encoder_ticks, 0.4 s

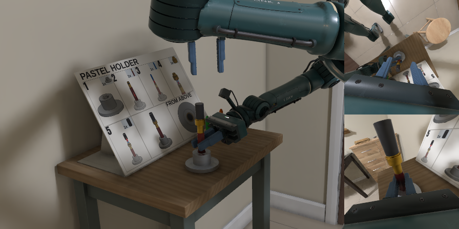R joints 35 38 -71 104 -144 8 9, 454 21 65, 48 84 -26, 87 -50 0, 17. L joints 102 33 -83 109 -75 100 -158, 392 96 286, 0 0 -100, 83 56 0, 50. Torso joints 404. Base. Camera 29 966 484, 44 -84 -31, -89 -45 -6
2442,2483,1240,3232,412,2136,2154,17,3211,2422,1109,3292,1190,3182,252,50,404,0,0,2048

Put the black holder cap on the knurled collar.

2441,2483,1241,3232,412,2136,2154,36,3210,2424,1109,3294,1190,3181,253,50,404,0,0,2048
